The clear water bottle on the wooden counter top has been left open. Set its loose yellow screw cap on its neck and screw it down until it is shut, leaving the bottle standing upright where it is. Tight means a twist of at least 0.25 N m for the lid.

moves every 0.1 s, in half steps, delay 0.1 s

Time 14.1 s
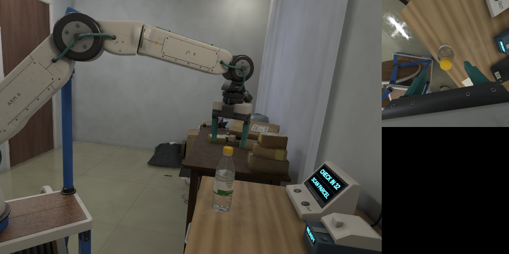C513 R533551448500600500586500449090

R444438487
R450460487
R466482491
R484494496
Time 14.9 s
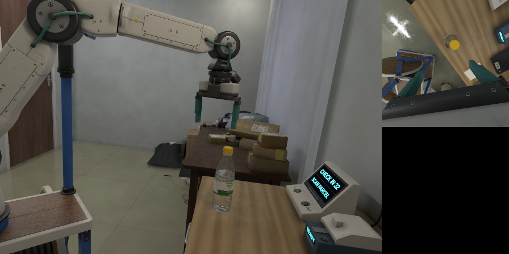C513 R521539445500600500586500449110

hold
hold
hold
hold
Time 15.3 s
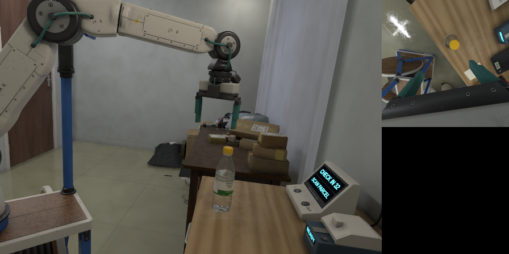C513 R521539445500600500586500449110

hold
hold
hold
hold
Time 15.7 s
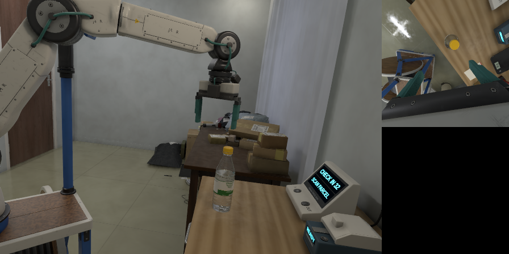C513 R521539445500600500586500449110

done
